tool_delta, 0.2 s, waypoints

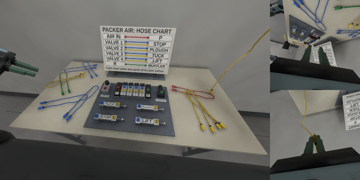R 513 101 350, 5 65 76, -100 0 7, 12. L -479 270 341, 72 67 18, -25 0 97, 25. Base. Head 5 50. Camera 523, 0 76 64, 100 0 0

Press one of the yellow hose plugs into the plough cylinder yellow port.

R519531506496501495488 L500500500
